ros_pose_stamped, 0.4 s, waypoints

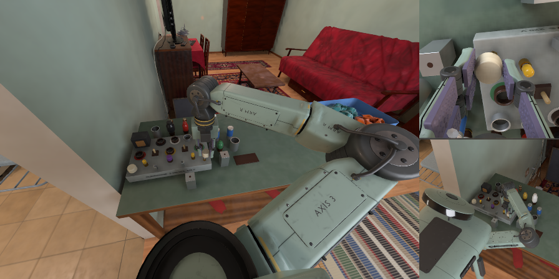R 585 -62 107, 0 0 -100, 10 100 0, 30. Base. Camera 236 -14 530, 69 -13 -71, -18 -98 0
pose: {position: {x: 0.5849, y: -0.0625, z: 0.1072}, orientation: {x: -0.048, y: -0.999, z: 0.001, w: 0.000}}
gripper: {position: 0.0299}
base: {forward: 0.0000, left: 0.0000, turn_left: 0.000}

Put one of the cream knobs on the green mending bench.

pose: {position: {x: 0.5255, y: -0.1269, z: 0.0813}, orientation: {x: -0.290, y: -0.957, z: -0.001, w: 0.002}}
gripper: {position: 0.0242}
base: {forward: -0.0002, left: 0.0002, turn_left: 0.000}
